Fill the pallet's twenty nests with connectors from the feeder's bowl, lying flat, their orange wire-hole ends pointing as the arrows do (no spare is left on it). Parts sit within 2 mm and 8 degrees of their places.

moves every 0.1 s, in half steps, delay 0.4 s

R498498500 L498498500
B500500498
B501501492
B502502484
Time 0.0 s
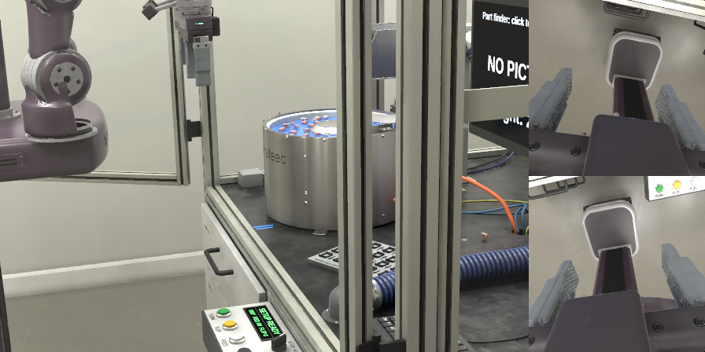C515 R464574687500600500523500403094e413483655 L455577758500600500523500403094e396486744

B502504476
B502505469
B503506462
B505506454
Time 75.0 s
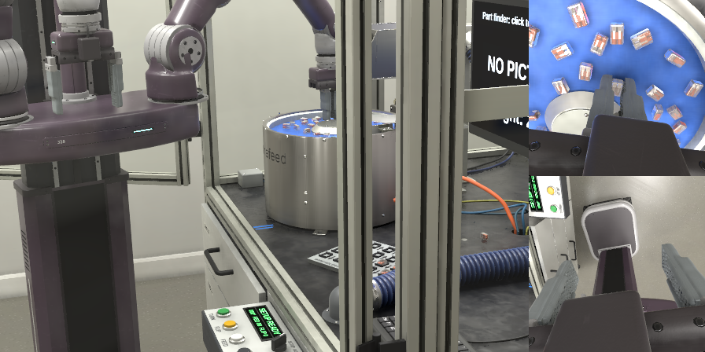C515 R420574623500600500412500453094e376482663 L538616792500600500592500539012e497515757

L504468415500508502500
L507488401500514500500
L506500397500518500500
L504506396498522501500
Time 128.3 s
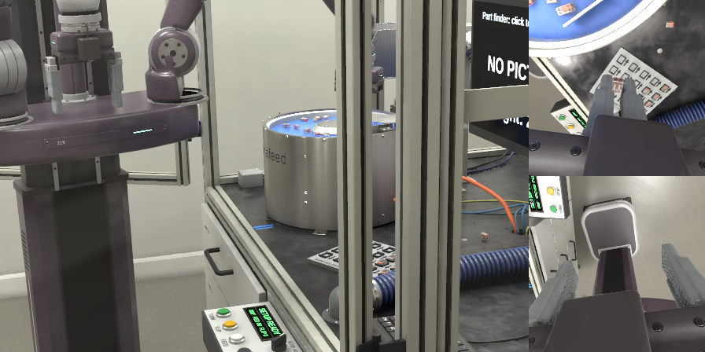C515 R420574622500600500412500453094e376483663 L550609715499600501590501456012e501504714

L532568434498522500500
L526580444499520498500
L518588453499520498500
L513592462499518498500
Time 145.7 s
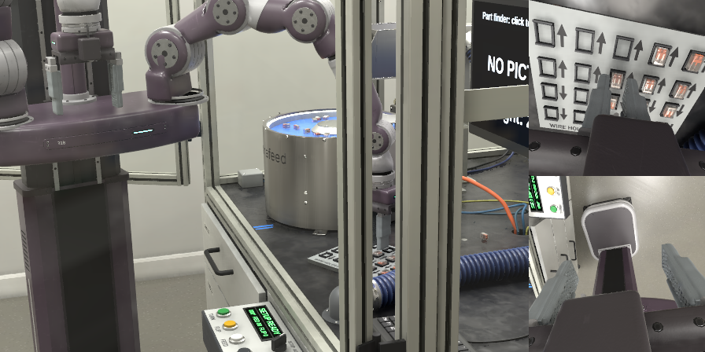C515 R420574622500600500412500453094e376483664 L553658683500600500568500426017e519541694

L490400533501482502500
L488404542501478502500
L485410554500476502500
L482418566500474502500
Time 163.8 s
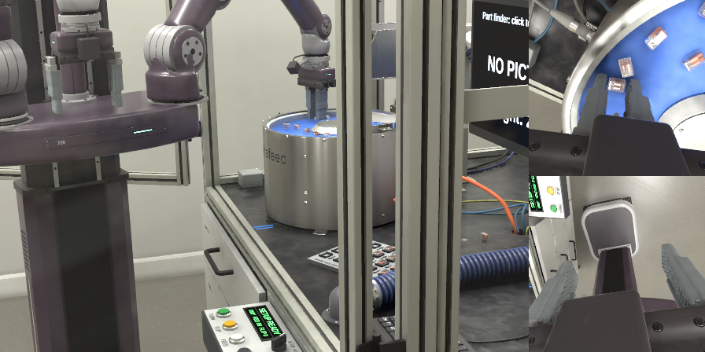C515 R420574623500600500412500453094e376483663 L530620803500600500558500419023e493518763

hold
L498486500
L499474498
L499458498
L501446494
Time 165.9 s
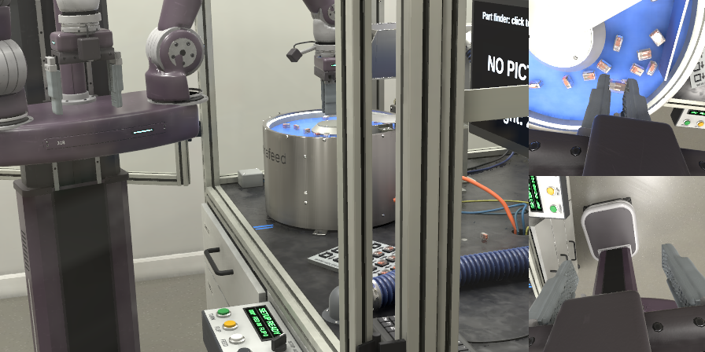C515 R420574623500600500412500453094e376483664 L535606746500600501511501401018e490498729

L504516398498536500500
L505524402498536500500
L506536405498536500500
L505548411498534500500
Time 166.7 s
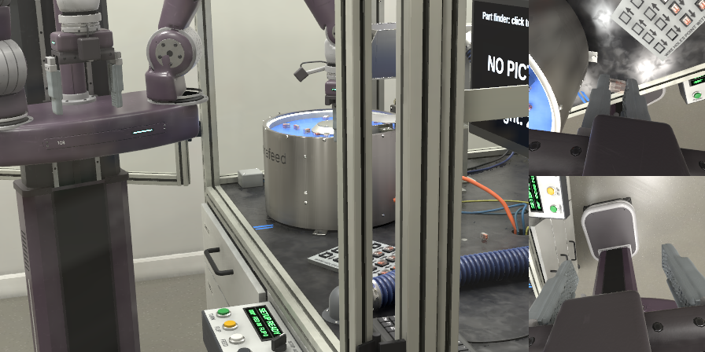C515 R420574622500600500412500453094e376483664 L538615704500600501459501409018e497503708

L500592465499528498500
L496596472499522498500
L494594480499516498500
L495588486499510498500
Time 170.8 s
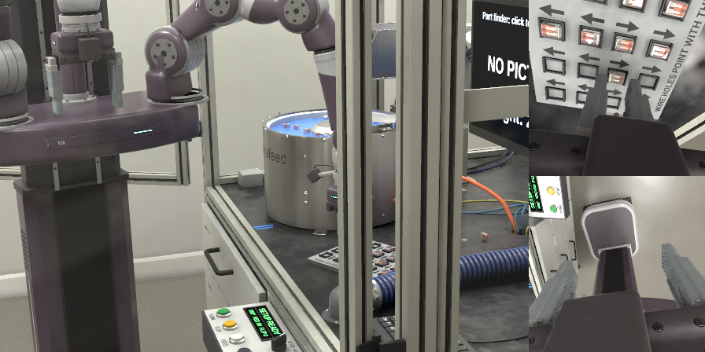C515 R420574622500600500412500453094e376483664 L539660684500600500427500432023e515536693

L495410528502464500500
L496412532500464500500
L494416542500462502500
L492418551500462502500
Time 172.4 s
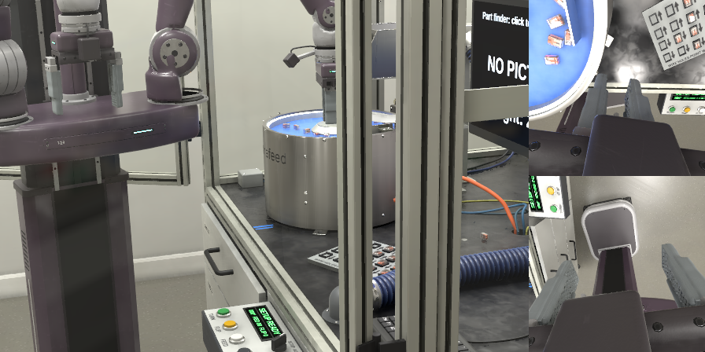C515 R420574623500600500412500453094e376483663 L531604730500600499517499401023e486495723

L494544515
L495530505
L496516501
L498504500
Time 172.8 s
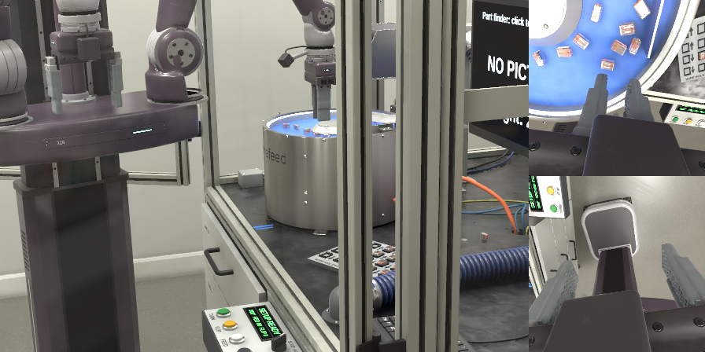C515 R420574623500600500412500453094e376483664 L528610744500600499524499403023e489499731

hold
hold
hold
hold
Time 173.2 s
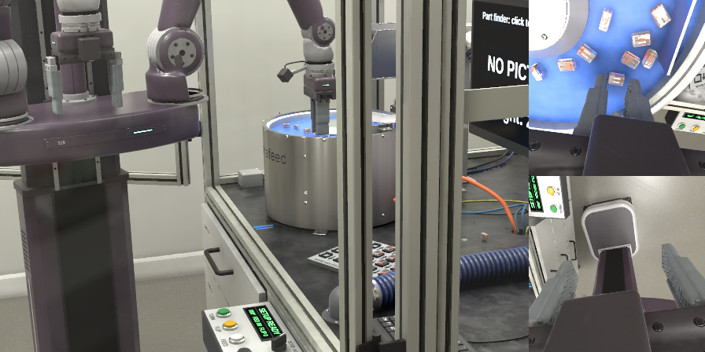C515 R420574623500600500412500453094e376483664 L528616745500600500524500403023e492501732

L498500500
L496506499
L496508499
L498508501
L498506501
L498506500
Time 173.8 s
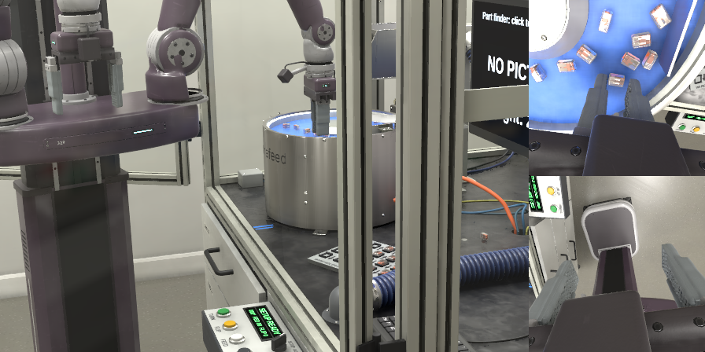C515 R420574623500600500412500453094e376483664 L528617745500600500524500403023e492501732

L498504500
hold
hold
L498498500500502500491
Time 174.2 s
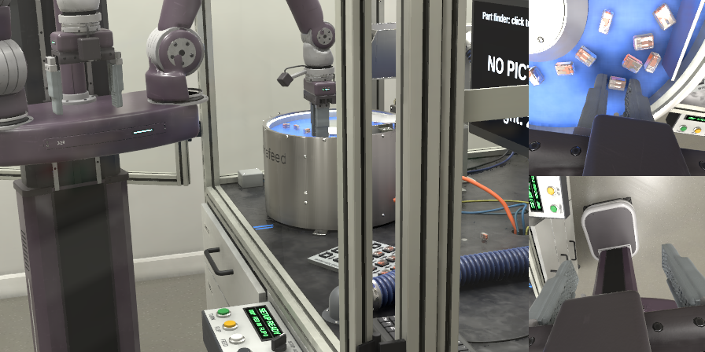C515 R420574623500600500412500453094e376483664 L528619745500600500524500403023e493502733

hold
L498498500500500500500
hold
hold
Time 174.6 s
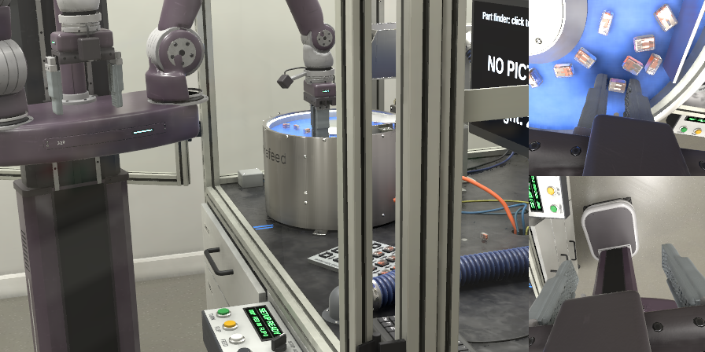C515 R420574623500600500412500453094e376483664 L528619745500600500523500403019e493503733

hold
L497486497
L497472497
L497454497
L498442493
L500442467500504500500
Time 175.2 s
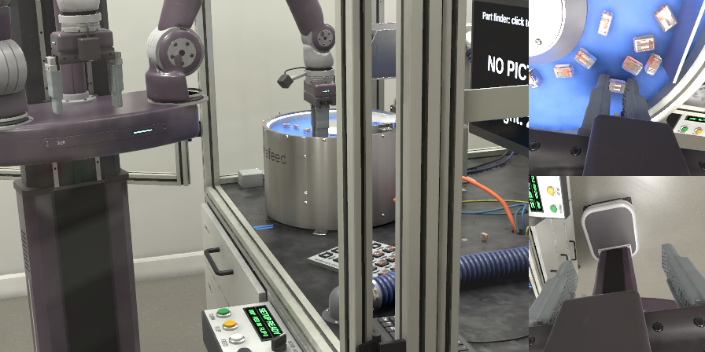C515 R420574623500600500412500453094e376483664 L528618745500600500523500403017e493502732

L503452437500510500500
L506476415500520502500
L508498407498528501500
L508512407498534500500
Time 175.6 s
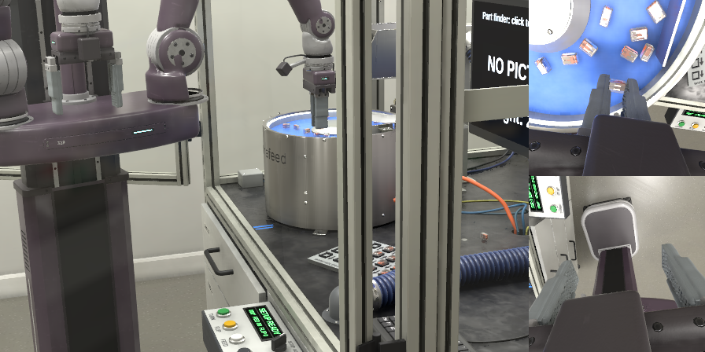C515 R420574623500600500412500453094e376483664 L528609744500600500523500403017e486496728

L507518411498536500500
L505528419498538500500
L504538425496538499500
L504548431496538499500
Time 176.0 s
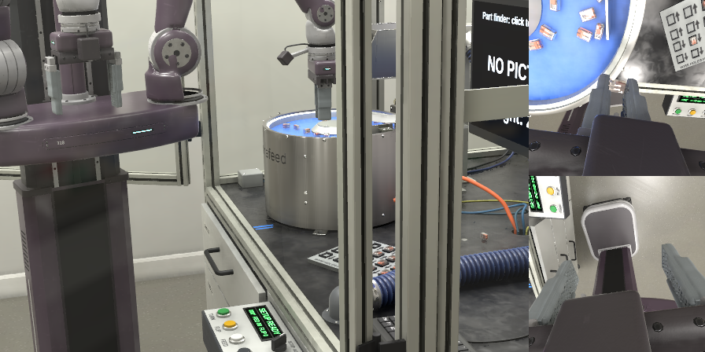C515 R420574622500600500412500453094e376483664 L529605726500600501507501400017e486495720

L502556439498536500500
L501564447498536500500
L499570454498538500500
L499572463498538500500
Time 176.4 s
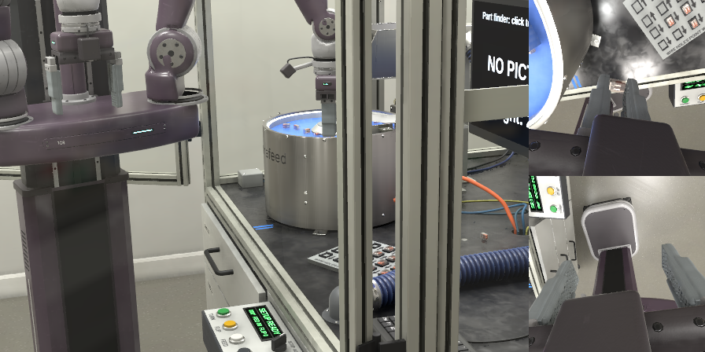C515 R420574622500600500412500453094e376483664 L531614708500600501475501403017e492499712

L499576469499538498500
L500580475499536498500
L499584479499534498500
L498590483500530498500
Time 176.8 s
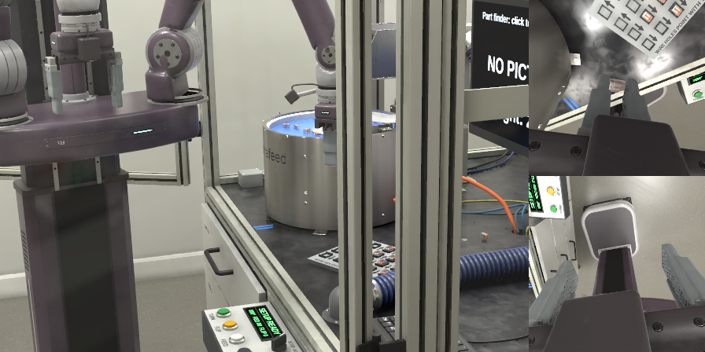C515 R420574622500600500412500453094e376483664 L532626698499600501453500412017e501509705

L499594485500522498500
L498586491498512500500
L499570498
L498548501
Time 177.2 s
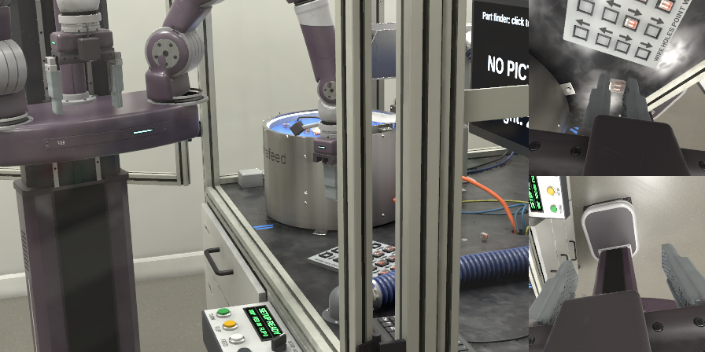C515 R420574622500600500412500453094e376483664 L532647693499600501430500428017e510524699

L496532501500500498500
L496516501
hold
hold
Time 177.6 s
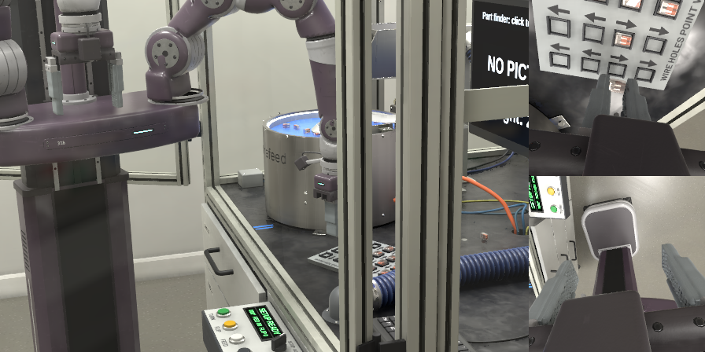C515 R421574622500600500412500453094e376483664 L533661691499600500427499432017e515537697

hold
L498500501
L498504501
L498506501
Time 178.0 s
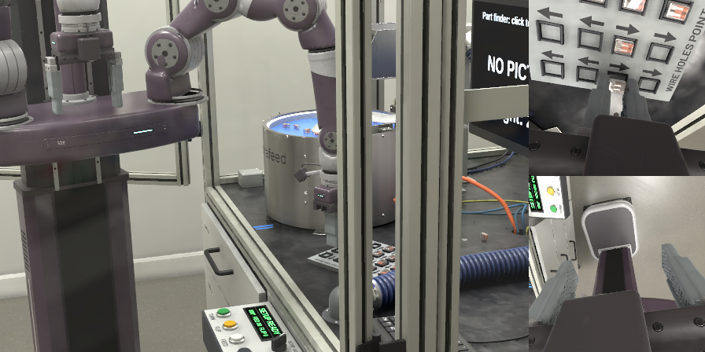C515 R420574622500600500412500453094e376483664 L532665692500600500427500432017e516540696

L498506501
L498506501
L496504499
hold
hold
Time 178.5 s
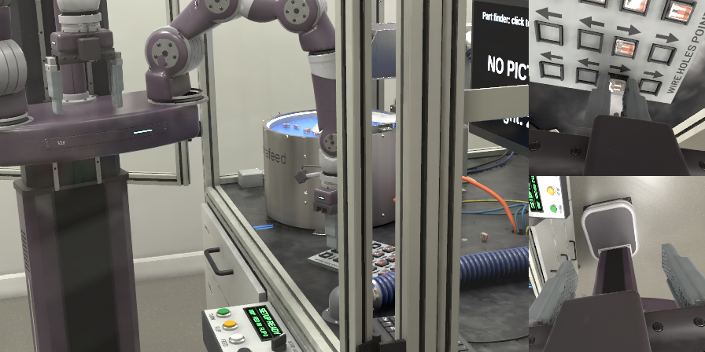C515 R420574622500600500412500453094e376483664 L532666692500600500427500432017e516541696

hold
L498498501
hold
L498498501500500500514
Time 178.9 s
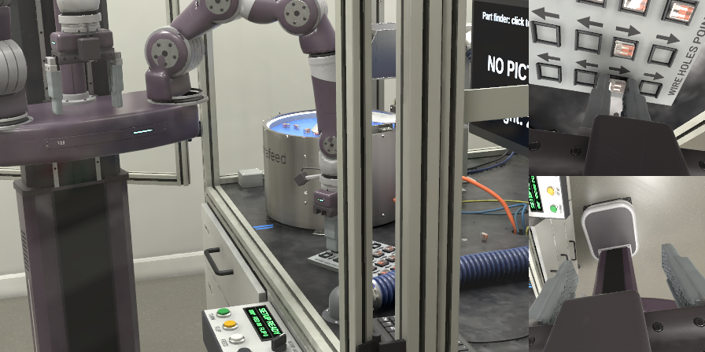C515 R420574622500600500412500453094e376483664 L532667692500600500426500432017e517542696

L498498500500500500506
hold
hold
hold
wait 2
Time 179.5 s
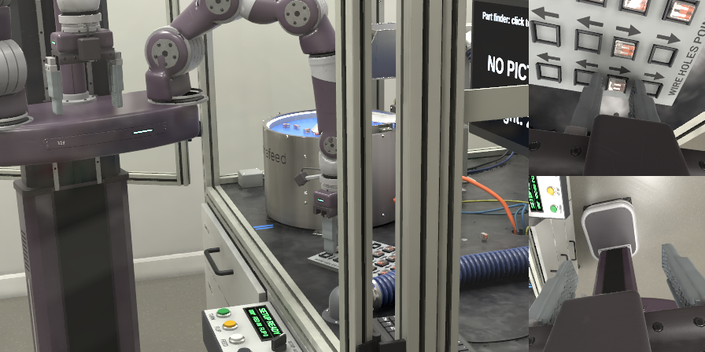C515 R420574622500600500412500453094e376483664 L532667692500600500427500432023e517542696

hold
L500488502
L500474502
L498456501
L496442501
L495426503500496500500
L497412505500490500495
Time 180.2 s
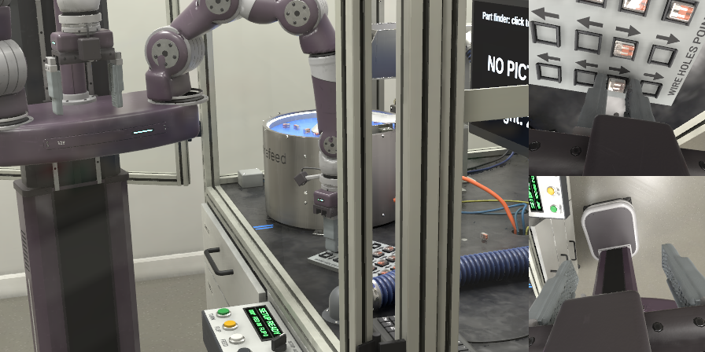C515 R420574622500600500412500453094e376483664 L533666692500600500427500432023e516540697

L496404507500482500500
L497404512500476500500
L499410520500470502500
L501414529500466502500
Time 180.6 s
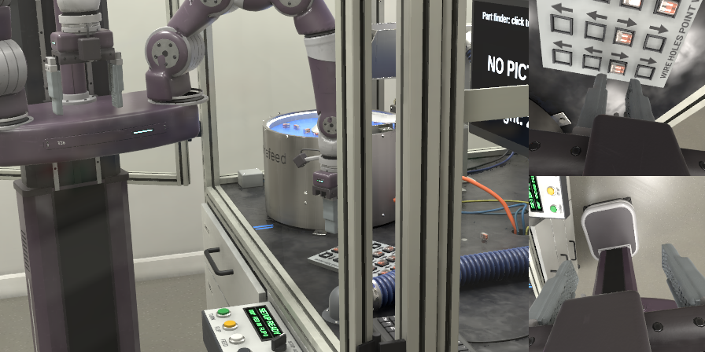C515 R420574622500600500412500453094e376483663 L532652692500600500428500431023e511526699

L500420535501464502500
L496426540501462502500
L495434546500462502500
L497442555500464500500
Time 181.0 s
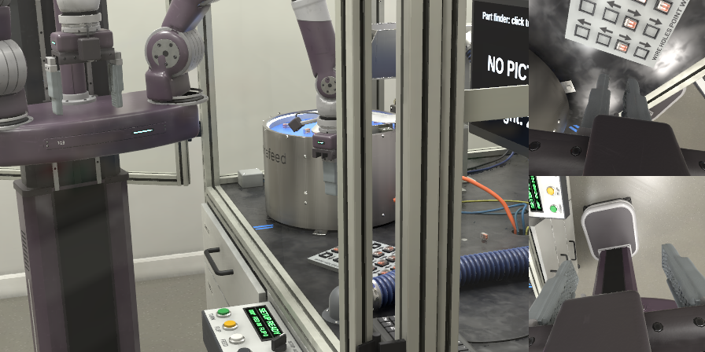C515 R420574622500600500412500453094e376483663 L532630696501600500445500416018e502510704

L500450562502464500500
L503458564502464500500
L504470571501464502500
L503478575501464502500
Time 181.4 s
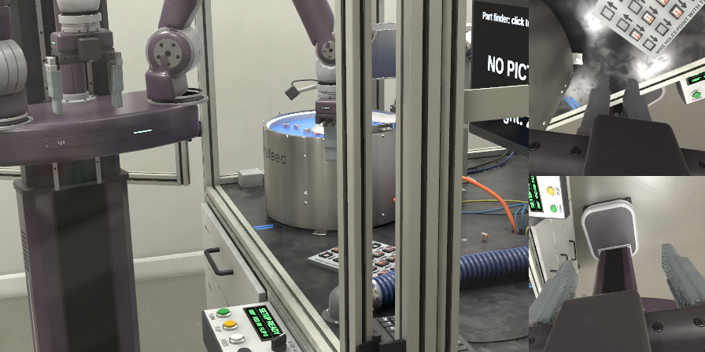C515 R420574622500600500412500453094e376483663 L532616706500600499470499405018e493501711

L502484579502464500500
L502490579502462500500
L499492580502462500500
L501492581502464500500
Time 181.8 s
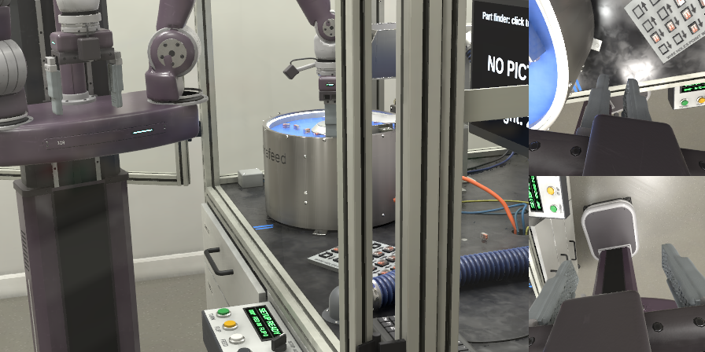C515 R420574622500600500412500453094e376483664 L533610719500600499493499400018e490497719

L501490581502464500500
L501490581502464499500
L500492578502464499500
L502494577502462500500
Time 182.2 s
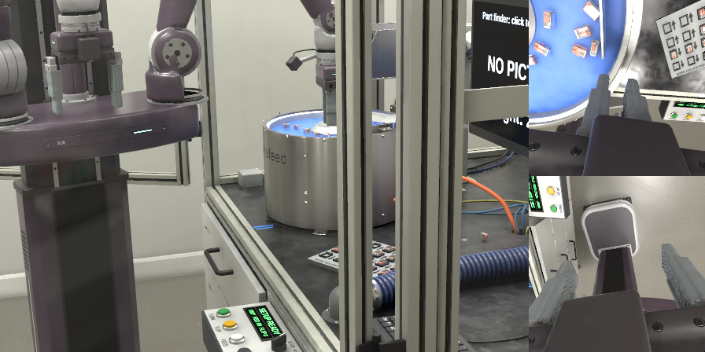C515 R420574623500600500412500453094e376483663 L533607736500600499520500402018e489497727

L502494577502462500500
L502494579502464500500
L502492579500464500500
L501492581500464498500
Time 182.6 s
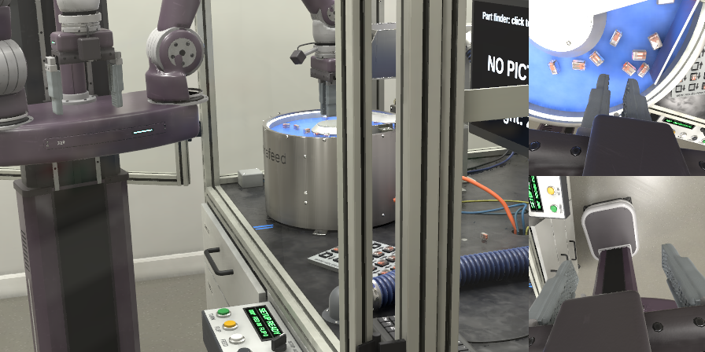C515 R420574623500600500412500453094e376483663 L534606755500600500549500413018e490499735

L502492585502464499500
L503494591502464500500
L505494598502468500500
L505498600502474500500
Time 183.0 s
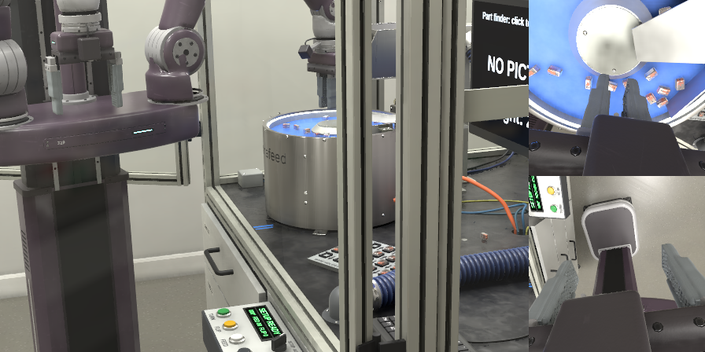C515 R420574623500600500412500453094e376483664 L535605769500600499568499426018e491502743

L502512593502484500500
L499526582502490499500
L499542555
L497550528
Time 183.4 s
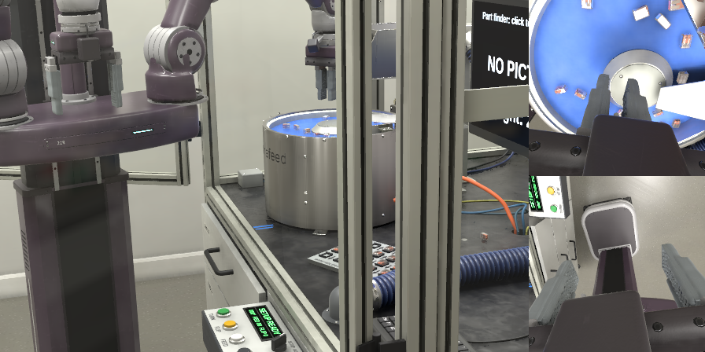C515 R420574623500600500412500453094e376483664 L536603789500600499583500445018e493508754

L498544510
L498530500
L499516498
hold
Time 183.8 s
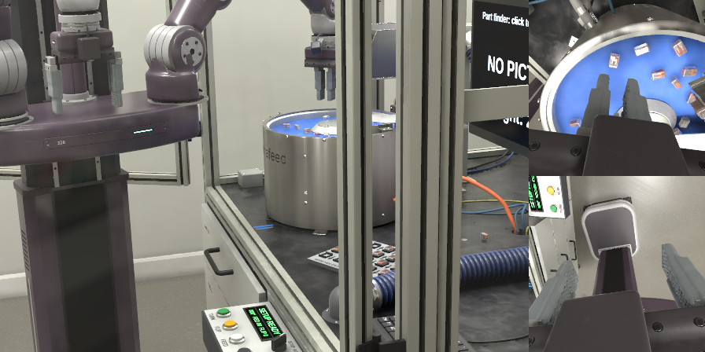C515 R420574623500600500412500453094e376483664 L536610804500600499587500451018e495518763

hold
hold
hold
hold
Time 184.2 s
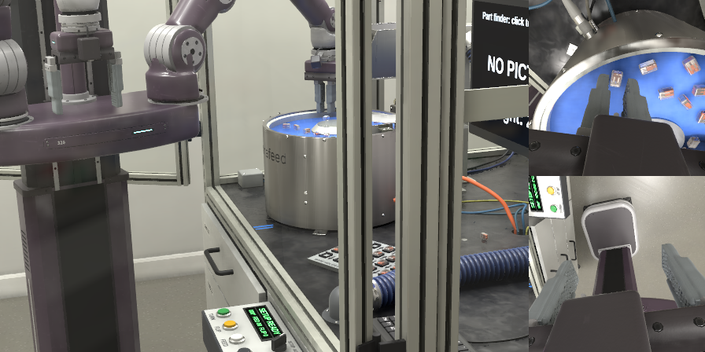C515 R420574623500600500412500453094e376483664 L536616805500600500587500451018e496520764

L501498496
hold
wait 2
L496500499
L496504499
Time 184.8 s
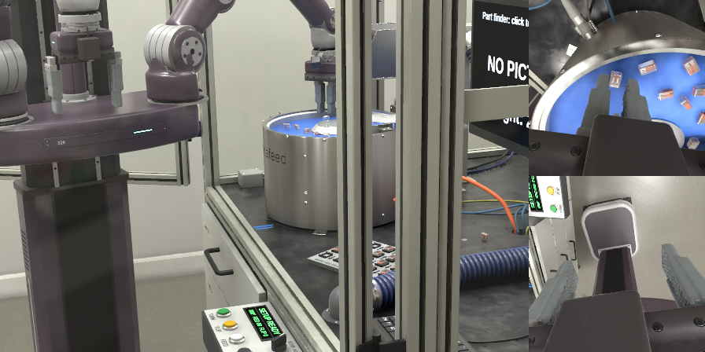C515 R420574623500600500412500453094e376483664 L536616805500600500587500451018e496520764

L496508499500502500500
L496508499
L497508497
L499506498
L499504498
hold
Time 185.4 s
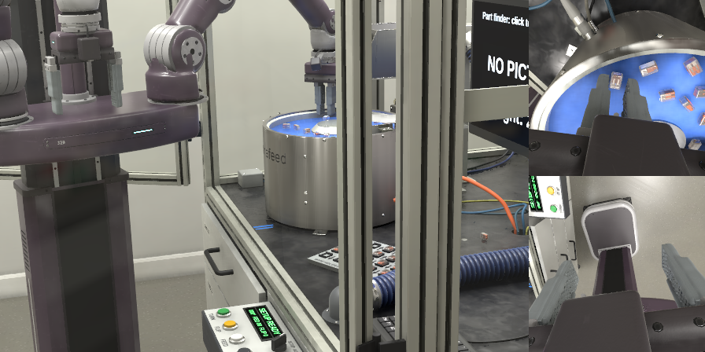C515 R420574623500600500412500453094e376483664 L536618805500600500586500450018e496521764

hold
L499498498500500500491
hold
hold
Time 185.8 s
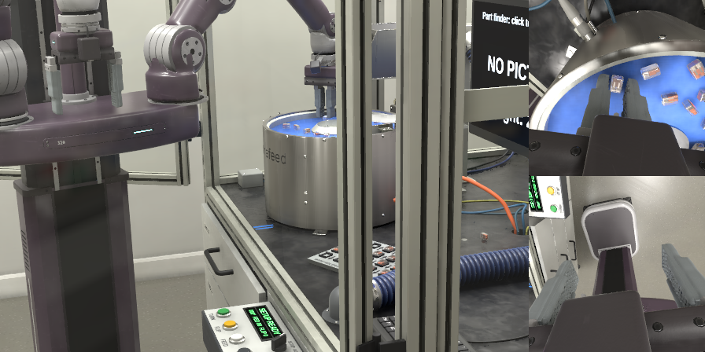C515 R420574623500600500412500453094e376483664 L536619805500600500586500450018e496521764

hold
hold
L498498500500500500497
hold
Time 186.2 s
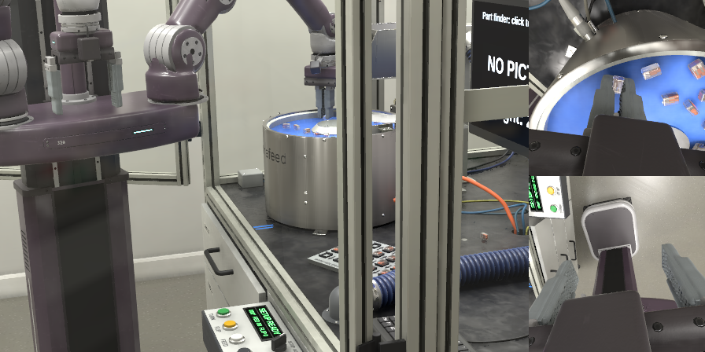C515 R420574623500600500412500453094e376483664 L536619805500600500586500450012e496521764

hold
L499486498
L499472498
L497454497
L498440493
L502438467
L505446435500502500500
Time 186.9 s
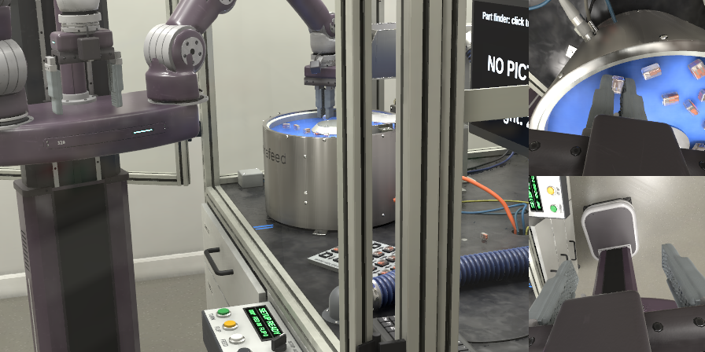C515 R420574623500600500412500453094e376483664 L536617805500600500586500450012e496520764

L507468411
L508488397500504502500
L507502393498506501500
L506506390498506500500
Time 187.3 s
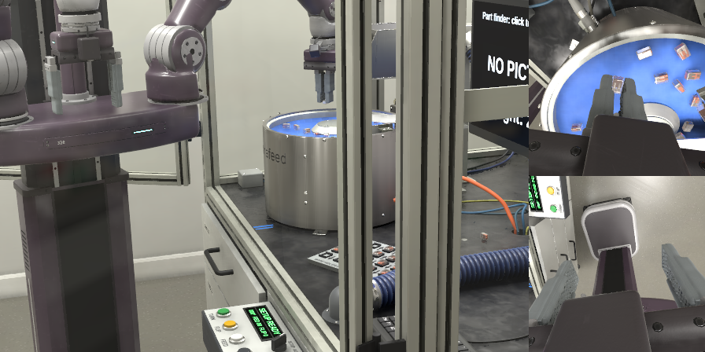C515 R420574623500600500412500453094e376483664 L536605798500600500586500449012e493511757

L506508390498508500500
L508508391498508500500
L509508393498508500500
L509508393498508500500
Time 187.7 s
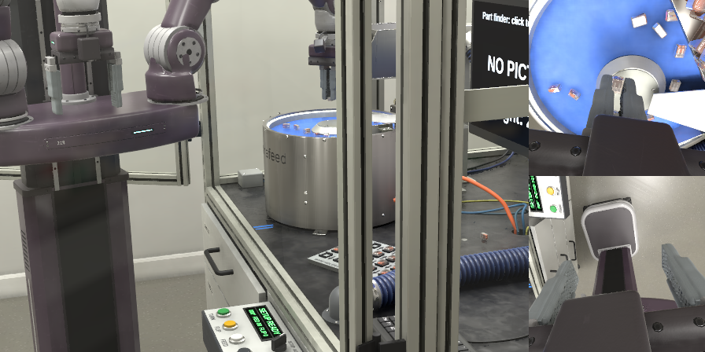C515 R420574623500600500412500453094e376483664 L538604779500600501585501447012e492504745

L509506393498508501500
L507506395498508501500
L505506394498508500500
L505506392498508500500
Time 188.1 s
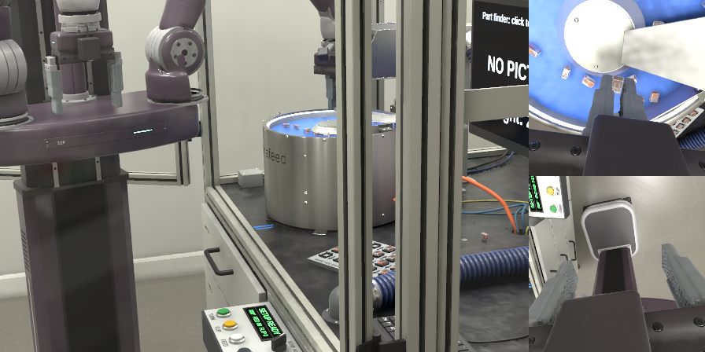C515 R420574623500600500412500453094e376483664 L540606756500600501582500442012e493501734

L505510392498508500500
L505516392498508500500
L506528397498508500500
L507540403498508500500
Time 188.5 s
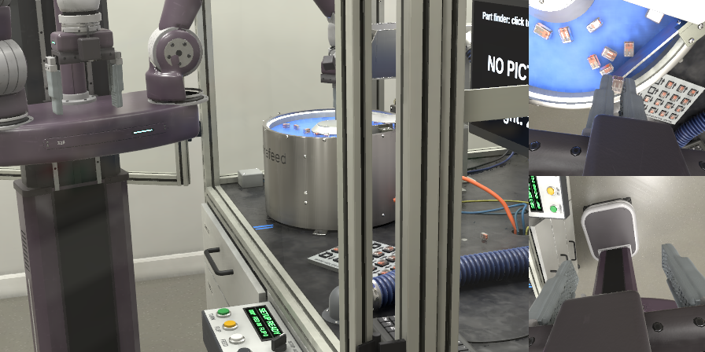C515 R420574623500600500412500453094e376483664 L542608733500600501578501438012e494500723

L507558413496508499500
L506572425496508499500
L503582437499508498500
L501590447499508498500
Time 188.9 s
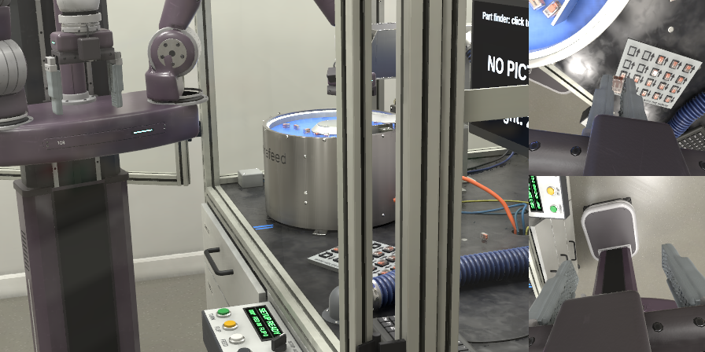C515 R420574622500600500412500453094e376483664 L543612711499600501575501433012e499504712

Re500502500 L500596459499506498500e548568464
L499598469499506498500
L497598477
L496594485
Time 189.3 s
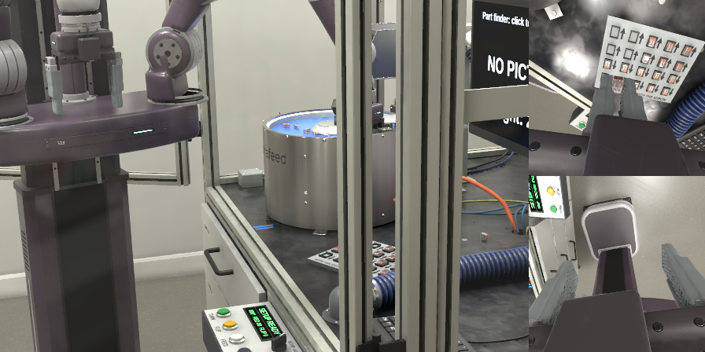C515 R420574622500600500412500453094e376483664 L545628696499600501571501429012e508516703

L498580491499502498500
L499566496
L498548500
L498532500
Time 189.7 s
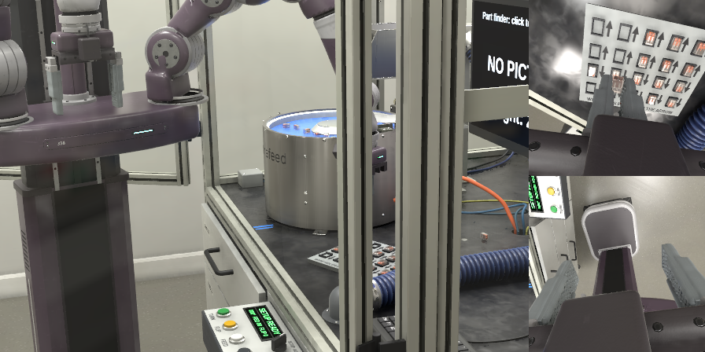C515 R421574622500600500412500453094e376483664 L545650689499600501568501427012e516532697

L498516501
L496504501
hold
hold
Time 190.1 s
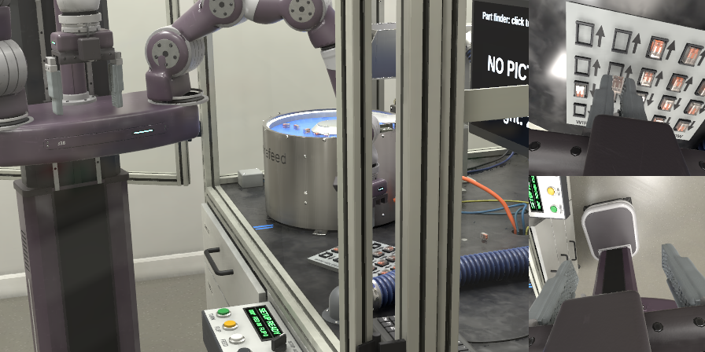C515 R420574622500600500412500453094e376483664 L545663689500600500568500426012e519542696

hold
hold
hold
L500498502
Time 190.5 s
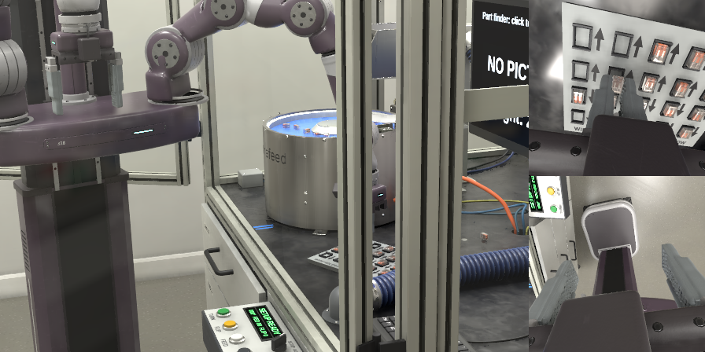C515 R420574622500600500412500453094e376483664 L545664689500600500568500426012e519542696

hold
hold
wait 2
L495500503
L495504503
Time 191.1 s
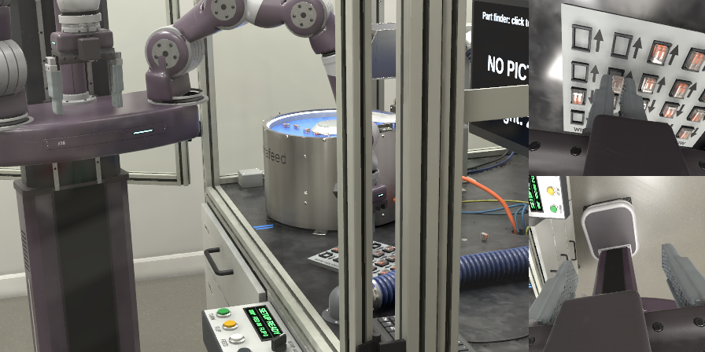C515 R420574622500600500412500453094e376483664 L546664689500600500568500426012e519543696

L495508503
L495508503
L495506503
L496504501
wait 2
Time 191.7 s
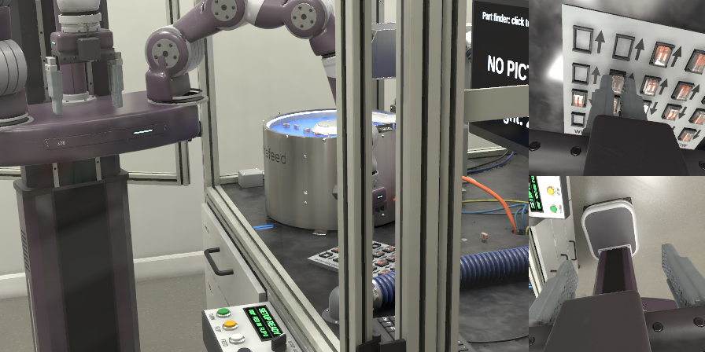C515 R420574622500600500412500453094e376483664 L545666689500600500568500426012e520544697

hold
hold
hold
L498498501500500500515
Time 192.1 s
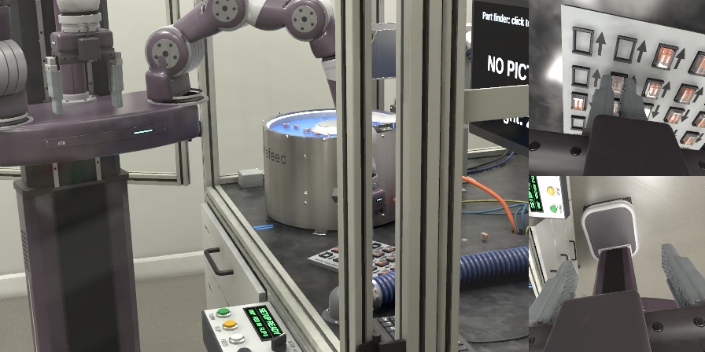C515 R420574622500600500412500453094e376483664 L545667689500600500568500426012e520545696

L498498501500500500506
hold
hold
hold
hold
